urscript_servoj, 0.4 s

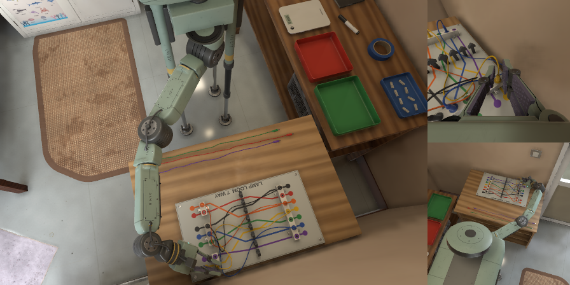R joints 49 82 -74 41 -52 70 -72, 960 -165 84, 50 71 -50, 82 -58 0, 14. Torso joints 590. Base. Camera 851 -136 1038, -31 8 -95, 26 96 0
servoj([0.8524, 1.4326, -1.2863, 0.7231, -0.9036, 1.2260, -1.2614])
rq_move(225)
set_torso([0.590])
set_base([0.000, 0.000, 0.0000])

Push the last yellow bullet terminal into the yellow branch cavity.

servoj([0.8827, 1.4620, -1.2764, 0.7398, -0.8965, 1.2596, -1.2384])
